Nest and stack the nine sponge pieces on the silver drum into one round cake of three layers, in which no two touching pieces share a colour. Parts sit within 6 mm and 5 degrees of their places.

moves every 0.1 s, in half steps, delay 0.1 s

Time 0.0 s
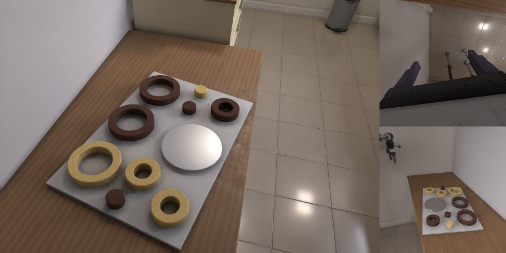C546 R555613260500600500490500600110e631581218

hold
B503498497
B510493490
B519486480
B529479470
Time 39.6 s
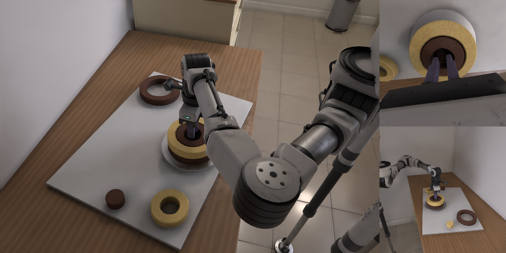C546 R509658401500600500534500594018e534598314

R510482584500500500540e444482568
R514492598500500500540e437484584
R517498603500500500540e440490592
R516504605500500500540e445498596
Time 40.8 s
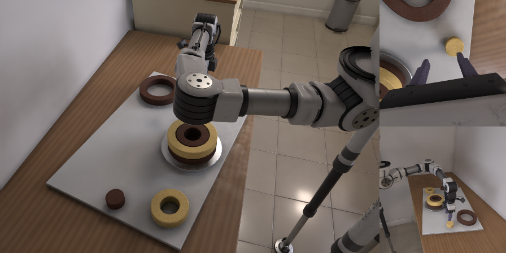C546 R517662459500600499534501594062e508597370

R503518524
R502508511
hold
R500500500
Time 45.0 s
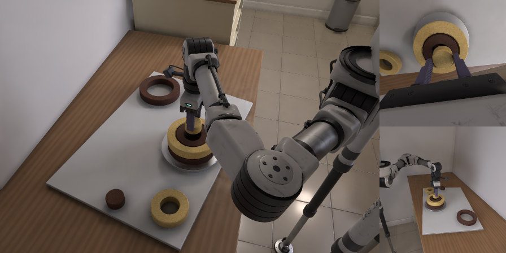C546 R509649401500600500534500594047e534595315

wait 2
R500500500
hold
R500504500
R500512500
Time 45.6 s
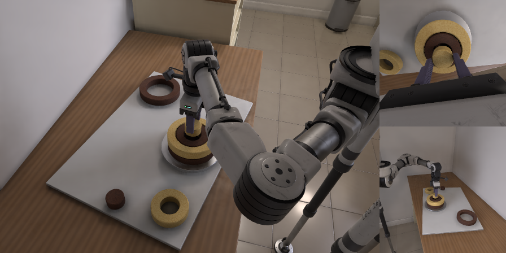C546 R509650400500600500534500594047e535595314

R499516498
R499518498
R500518500
R500520500
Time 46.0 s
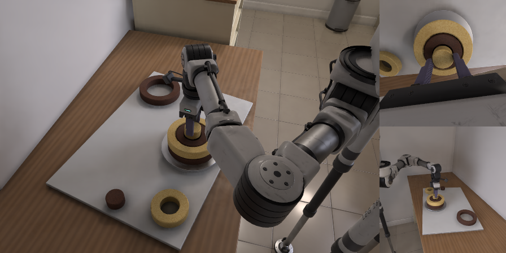C546 R509653400500600500534500594047e535598313

R500522500
R500520500
R500514500
R500508500
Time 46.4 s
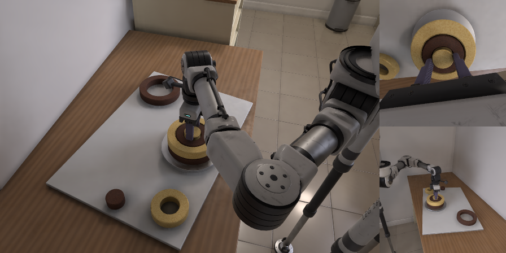C546 R509658400500600500534500594047e535600313

R500504500500500500514
R500502500500500500506
hold
hold
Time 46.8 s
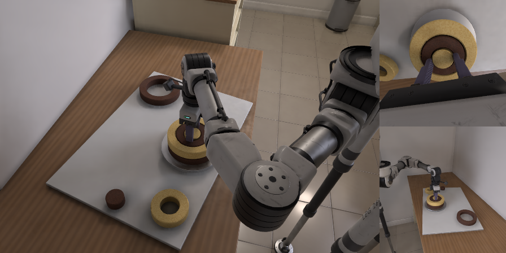C546 R509658400500600500534500594047e535600313

hold
hold
hold
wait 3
R499490506
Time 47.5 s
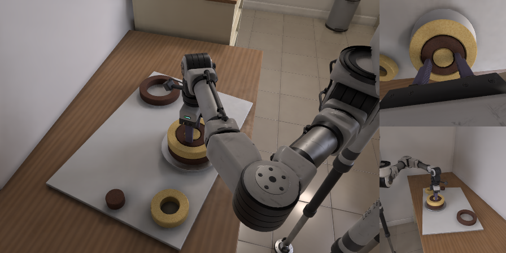C546 R509658400500600500534500594053e535600313

R495480515500500500513
R484476538e469480534
R473480562e452480556
R462488583e441488575
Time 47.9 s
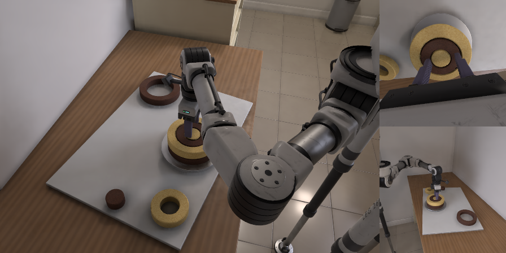C546 R508655404500600500534500594058e532598317

R459494592e439494588
R459500596
R459504596
R457510598
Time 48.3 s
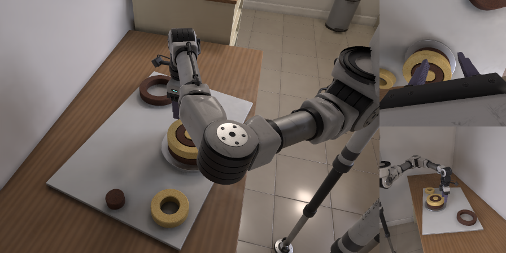C546 R499653423500600500534500594066e519596335

R459514596
R461520595e470506595
R460522594e475506596
R460528594e481514594
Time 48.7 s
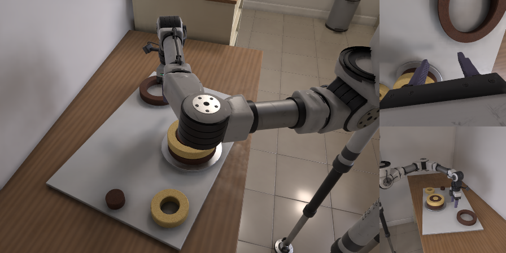C546 R490656443501600500534500594066e511598355

R462532590e487520593
R467534575e493520580
R472530557
R481524538
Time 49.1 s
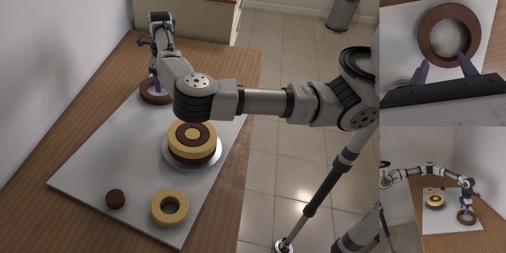C546 R483662462501600500534500594066e508601375

R489518521
R496510509
hold
hold
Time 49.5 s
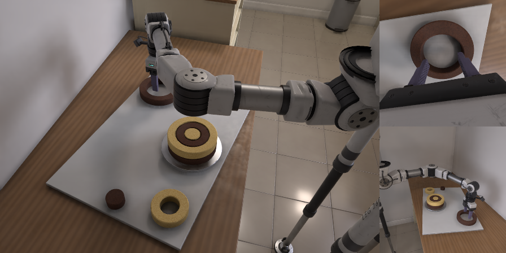C546 R480666468500600500534500594066e507604382

hold
R500506500
R503514501
R503524501
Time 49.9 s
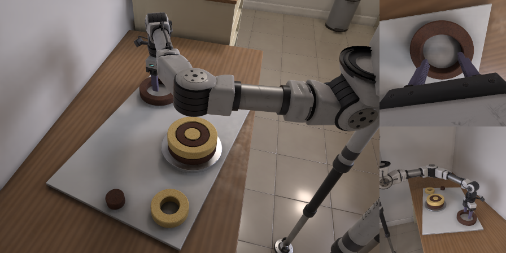C546 R480666468500600500534500594066e507604381

R500526500
R498522501
R500516500500500500515
hold
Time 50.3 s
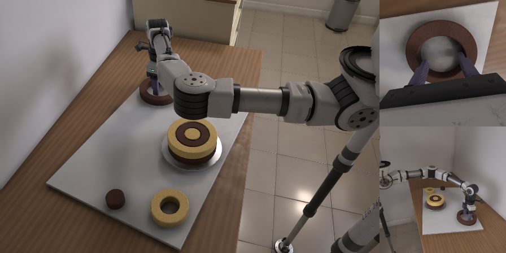C546 R480671468500600500534500594066e507607382

hold
hold
hold
hold
R500492500500500500507
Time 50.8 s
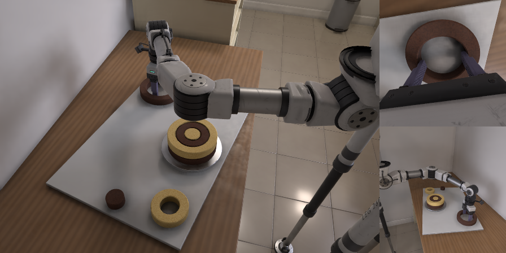C546 R480672468500600500534500594080e508607382

R501482497
R506462487
R512442471e500464467
R523436443e501458438
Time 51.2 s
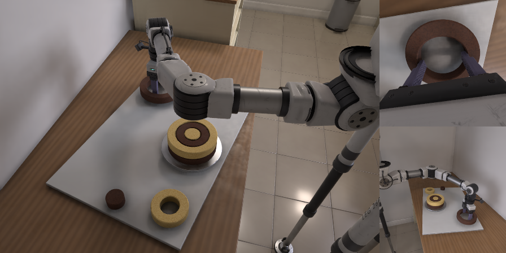C546 R481667466500600500534500594081e507603378

R533440420e507464413
R538448406e513470400
R543464400e520480396
R544468397e527482396
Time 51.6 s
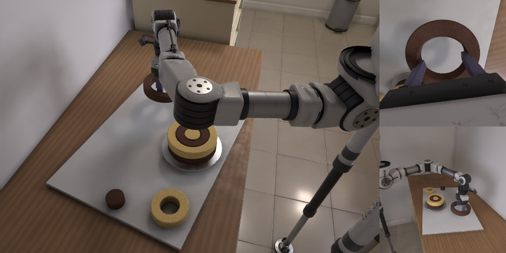C546 R487656451499600500534500594081e509598363

R546474396e534486396
R545478394e541490396
R545482394e548492397
R545490394e557498398
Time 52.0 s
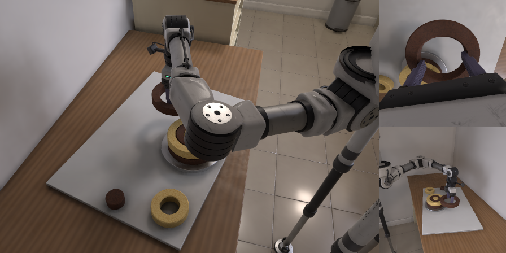C546 R497650429499600500534500594081e516595341

R544498397e561504405
R540504406e562508414
R535510424e556508432
R523516450
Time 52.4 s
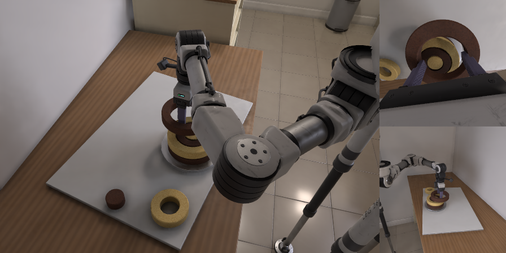C546 R506649408499600500534500594081e529595320

R512516474
R504510491
hold
hold
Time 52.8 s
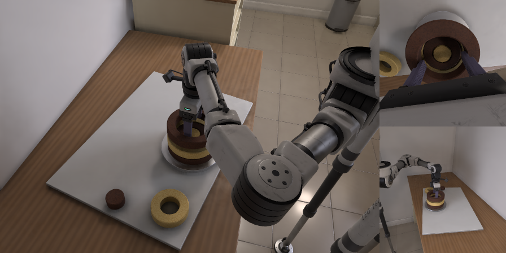C546 R509652401500600500534500594081e535597314

R500506500
R501512497
R501514497
R499510498
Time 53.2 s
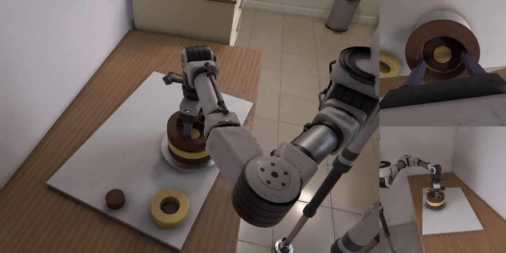C546 R509654400500600500534500594081e535598314

R500506500
R500504500
hold
hold
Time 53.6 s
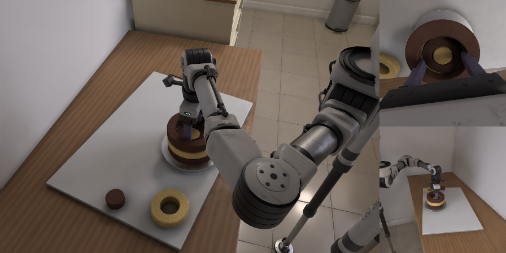C546 R509655400500600500534500594081e535599314

R500500500500500500490
hold
hold
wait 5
R500488500
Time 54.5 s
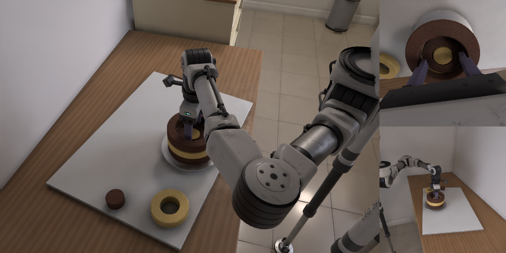C546 R509655400500600500534500594071e535599314

R500476500
R499466491
R494464475
R487470449e536486468
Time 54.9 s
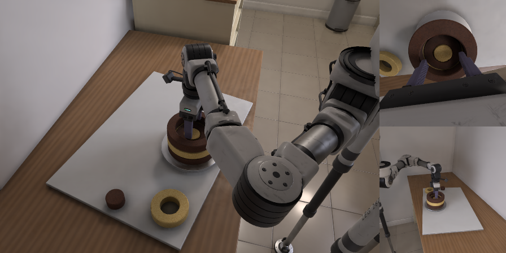C546 R509651400500600500534500594071e535597313

R478480424500500500460e554494454
R475490407500500500460e565504450
R474498403500500500460e568512450
R473504401e565514457
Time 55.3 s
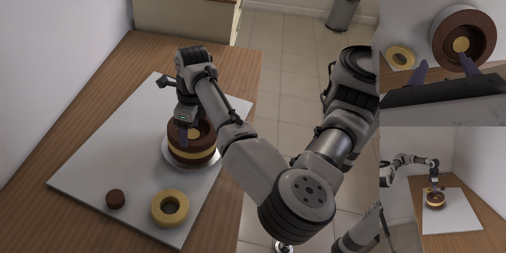C546 R505646385500600500534500594071e546596305

R472512399e560514465
R473522401498500501460e558518468
R474528405500500500472e551520475
R475540412e544524480
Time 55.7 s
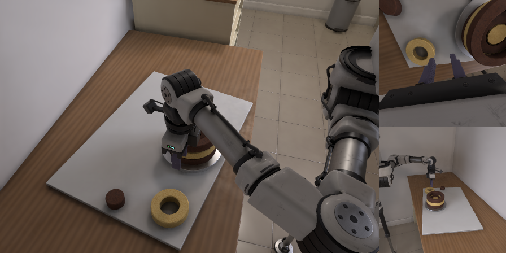C546 R500649364500600500534500594027e560599296

R480550423
R486558447
R492558472
R496544490
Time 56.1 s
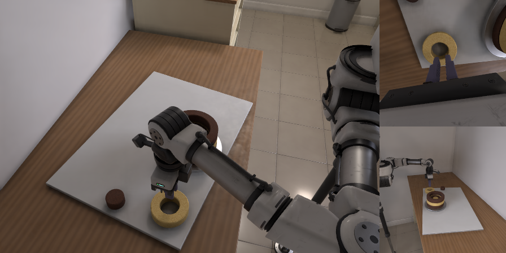C546 R495659348500600501534499594014e567606293

R499528498
R500514500
hold
hold
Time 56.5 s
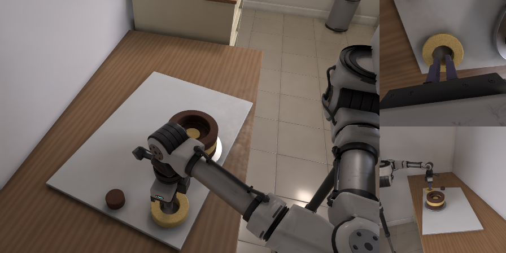C546 R495666346500600501534500594014e568610293

hold
R499506503
R499516506
R500524504
R500526500e500506500
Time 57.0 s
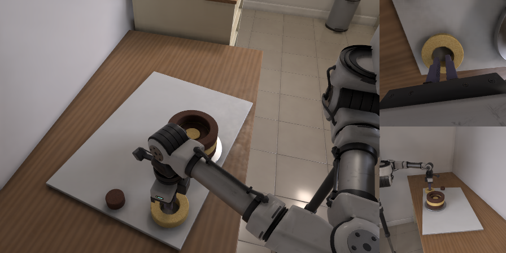C546 R495667347500600501534500594014e568611293

R500522500
R500514500498500501515
R500508500
hold
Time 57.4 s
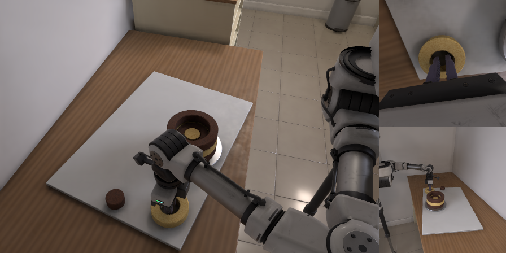C546 R495672347500600500534500594014e568612293

hold
hold
hold
hold
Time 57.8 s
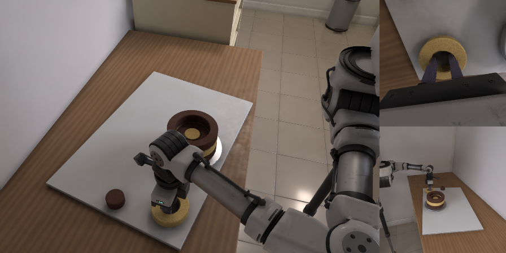C546 R495672347500600500534500594027e567612293

hold
R500494500500500500507
R500486500
R501464502
R501444506
R504424518
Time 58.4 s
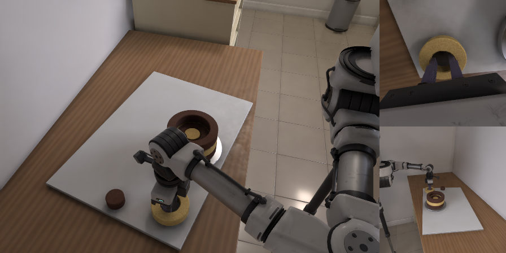C546 R495669347500600500534500594027e567611293

R509416537
R516420556e474450511
R520430570e464452518
R524444584e455464523
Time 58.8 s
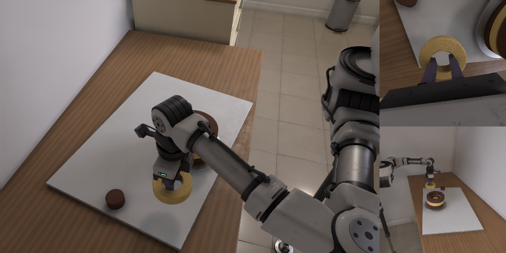C546 R497652355499600500534500594029e564602294

R525458593e447472528
R527474596502500499500e445476532
R528482598e441478537
R527494599e437484542
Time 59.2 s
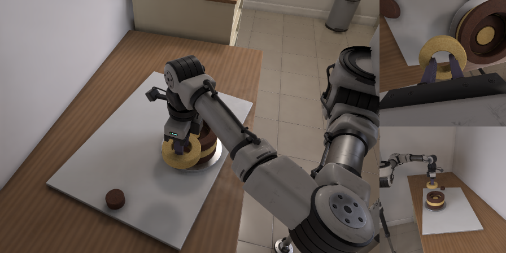C546 R503642376499600500534500594029e550594302

R526504597e435488548
R521514583e443494545
R518516567
R513514546
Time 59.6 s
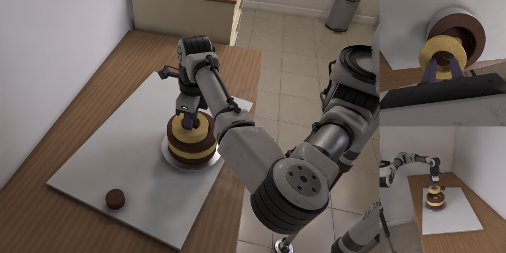C546 R507643394500600500534500594029e540592310

R507512526
R502506511
hold
hold
